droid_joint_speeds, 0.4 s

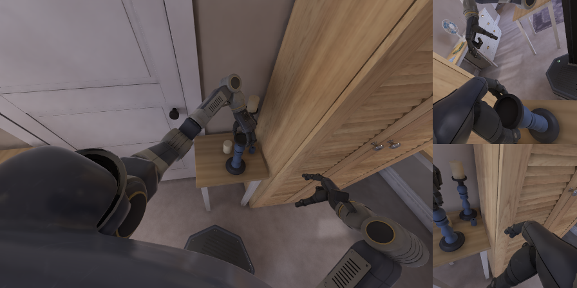R joints -5 -7 26 131 33 -88 10, 381 -188 984, 9 49 -87, 98 -18 0, 96, tips 15 -12 123, 23 106 124, 6 106 125, -10 40 66, -22 39 60. L joints 12 58 -35 56 69 -108 -87, 522 82 984, 0 0 -100, 45 89 0, 66, tips 17 -5 124, 24 -86 125, 6 -87 125, -10 -43 56, -22 -42 51. Torso joints 643. Base. Camera 101 29 1496, 55 23 -80, 39 -92 0

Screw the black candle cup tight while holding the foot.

[0.00, -0.01, 0.00, 0.01, 0.00, 0.00, 0.00, 0.00, 0.000, 0.000, 0.000, 0.000, 0.000, 0.000, 0.000, 0.000, 0.000, 0.000, 0.000, 0.000, 0.000, 0.000, 0.000, 0.09, -0.16, 0.07, 0.29, -0.10, 0.14, 0.40, 0.22, 0.005, 0.029, 0.000, 0.002, -0.022, 0.000, 0.000, -0.018, 0.000, 0.000, 0.000, 0.000, 0.000, 0.000, 0.000, 0.000, 0.000, 0.000, 0.000]
